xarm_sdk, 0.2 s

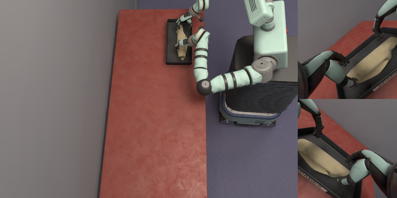R 542 -127 880, -1 17 -98, 100 5 0, 48, tips 13 10 104, 18 70 105, 4 71 105. L 537 12 882, 1 -18 -98, -100 -5 0, 50, tips 13 -8 104, 18 -70 105, 3 -71 105. Base. Camera 505 1044 2528, 11 -38 -92, -99 -11 -8
right.set_servo_cartesian([542.0, -126.9, 879.8, 180.0, -10.0, 92.9])
right.set_gripper_position(504)
right.move_thumb(12.6, 10.3, 104.2)
right.move_index(17.7, 69.9, 105.4)
right.move_middle(3.8, 71.5, 104.9)
left.set_servo_cartesian([537.0, 12.3, 881.8, -179.8, -10.4, -87.3])
left.set_gripper_position(526)
left.move_thumb(12.7, -8.3, 104.2)
left.move_index(17.9, -70.3, 105.0)
left.move_middle(3.2, -71.3, 105.3)
base.move(0.0, 0.0, 0.0)

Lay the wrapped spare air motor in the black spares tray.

right.set_servo_cartesian([538.5, -131.0, 898.0, 180.0, -10.0, 92.9])
right.set_gripper_position(575)
right.move_thumb(12.7, 6.0, 104.2)
right.move_index(17.7, 72.4, 105.4)
right.move_middle(3.8, 72.0, 104.8)
left.set_servo_cartesian([532.5, 14.4, 898.9, -179.8, -10.4, -87.3])
left.set_gripper_position(579)
left.move_thumb(12.8, -5.8, 104.2)
left.move_index(17.9, -72.8, 105.0)
left.move_middle(3.2, -72.7, 105.3)
